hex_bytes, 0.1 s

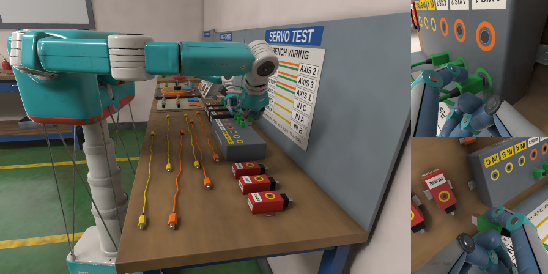R 139 231 689, 5 85 52, 81 -34 48, 0, tips 0 26 79, 18 0 126, 0 19 126, 15 0 93. L 146 346 1092, 12 64 -76, -78 53 32, 0, tips 0 -26 79, 26 0 124, 0 -26 123, 15 0 92. Base. Camera 1256, 0 39 92, 100 0 0

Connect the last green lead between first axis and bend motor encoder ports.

800800800800800800FFF80080080080080080080080080080080080083C7D67E5800800800FFF800800800800800800800800800800800800800800800
